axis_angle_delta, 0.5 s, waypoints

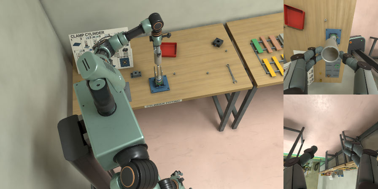R 284 -207 946, 51 12 -85, -23 97 0, 70, tips 0 -44 145, 12 43 147, -12 43 147. L 449 505 1172, 0 1 -100, -24 -97 -1, 39, tips 0 28 145, 12 -27 146, -12 -27 146. Base. Camera 66 -474 2317, 13 53 -84, 93 -37 -9

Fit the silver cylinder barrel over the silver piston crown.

right position: 0.0 0.0 0.0; gripper: 7.0; thumb: 0.0 0.1 0.0; index: 0.0 0.0 0.0; middle: 0.0 0.0 0.0
left position: -0.7 -1.9 -1.4; rotation: -0.08 0.06 1.00 0.7; gripper: 2.4; thumb: 0.0 -1.4 -0.4; index: 0.0 1.1 -0.3; middle: 0.0 1.0 -0.3
